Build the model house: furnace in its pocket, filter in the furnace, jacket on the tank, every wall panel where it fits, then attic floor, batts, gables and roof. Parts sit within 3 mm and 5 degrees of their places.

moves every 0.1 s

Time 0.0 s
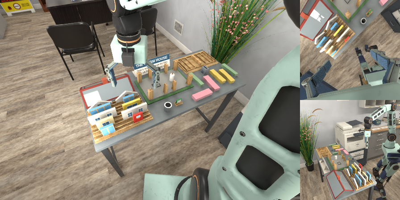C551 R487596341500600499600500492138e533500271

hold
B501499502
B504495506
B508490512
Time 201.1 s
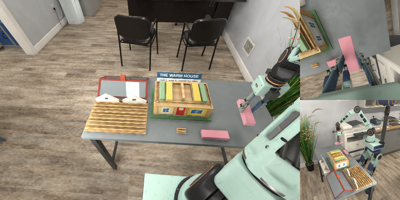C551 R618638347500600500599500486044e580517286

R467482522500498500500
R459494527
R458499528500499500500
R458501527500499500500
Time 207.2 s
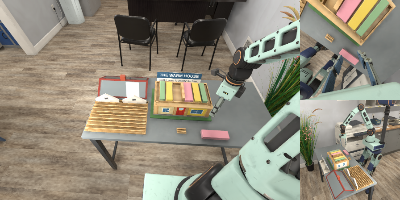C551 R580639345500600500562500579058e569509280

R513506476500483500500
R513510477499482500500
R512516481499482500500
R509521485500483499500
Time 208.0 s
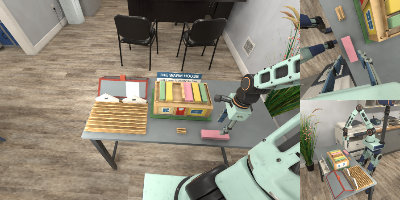C551 R586656332500600500513500599058e580515279

R499532499500493500500
R501532499
R501526500500500499500
R501518500
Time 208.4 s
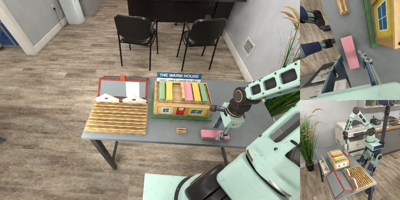C551 R586669332500600499507501600058e585522288

R501509500
R500505501
R499503501
R499503500
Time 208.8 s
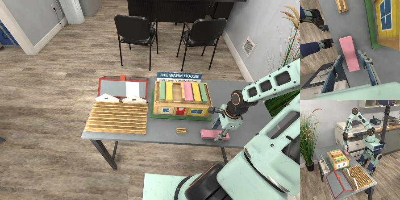C551 R586673332501600499507500600058e586524291

R500503500
R500503500
R500502500
hold
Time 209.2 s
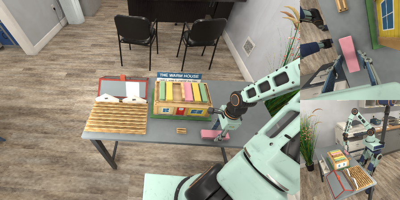C551 R586674332501600499507501600058e586525292

hold
R500500501500500500496
R500500501500500500479
hold
hold
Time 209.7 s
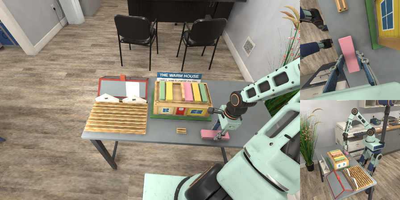C551 R586674332501600499507501600044e586525292

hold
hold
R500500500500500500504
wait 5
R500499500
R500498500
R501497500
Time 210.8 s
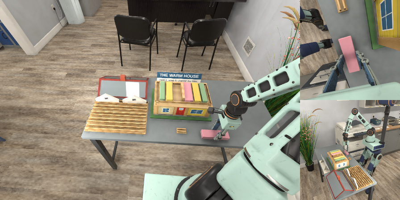C551 R586673332501600500507500600044e586524291

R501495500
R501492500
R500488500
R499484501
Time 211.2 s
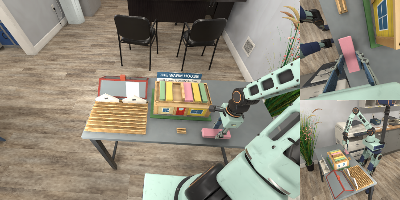C551 R586669332501600500507500600044e585522289

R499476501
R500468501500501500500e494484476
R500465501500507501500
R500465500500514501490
